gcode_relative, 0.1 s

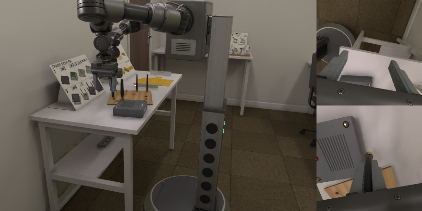R 478 40 136, 0 0 -100, 98 19 0, 11. L 370 349 237, 0 1 -100, 100 0 0, 80. Base. Camera -197 1456 596, 25 -91 -34, -96 -28 2

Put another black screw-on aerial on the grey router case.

T1 G91 G1 X-12.7 Y17.1 Z2.2 A0.0 B0.0 C-0.4 S0.0
